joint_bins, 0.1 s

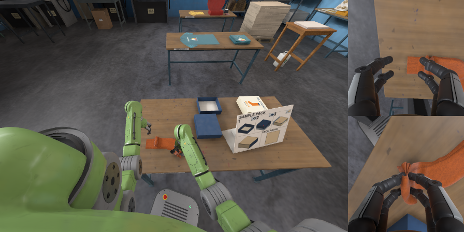R joints -39 -3 36 67 134 127 114, 403 60 59, -1 -3 -100, 50 87 -4, 0, tips 19 -7 147, 18 10 146, -18 10 146, -18 -9 147. L joints 24 -17 60 60 46 -129 133, 445 363 106, 0 0 -100, 36 -93 0, 57, tips 18 37 147, 18 -36 146, -18 -36 147, -18 36 147. Torso joints 818. Base. Camera 104 23 838, 58 18 -79, 30 -96 0

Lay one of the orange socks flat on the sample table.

126 136 128 120 125 132 124 0 128 128 128 128 128 128 128 128 128 128 128 128 128 128 128 128 128 128 128 115 128 128 128 128 128 128 128 128 128 128 128 128 128 128 128 128
